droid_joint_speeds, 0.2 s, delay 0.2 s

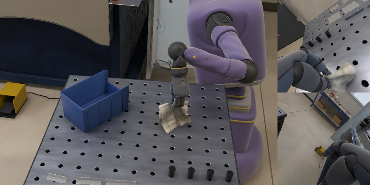R joints 124 3 -68 111 80 -116 103, 412 37 1049, 0 0 -100, 100 0 0, 83, tips 17 -11 104, 26 92 107, 7 92 107. L joints -63 64 97 109 62 -115 99, 263 680 915, 8 -14 -99, 44 -88 16, 0, tips 17 -32 107, 26 -44 108, 7 -44 108. Torso joints 183. Camera 217 1809 1815, 13 -79 -60, -98 -18 2

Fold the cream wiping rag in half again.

[0.00, 0.00, 0.00, 0.00, 0.00, 0.00, 0.00, 0.00, 0.000, 0.000, 0.000, 0.000, 0.000, 0.000, 0.000, 0.000, 0.000, -0.04, -0.06, 0.01, -0.25, -0.26, 0.04, -0.12, 1.00, 0.000, 0.000, 0.000, 0.000, 0.000, 0.000, 0.000, 0.000, 0.000, 0.000]
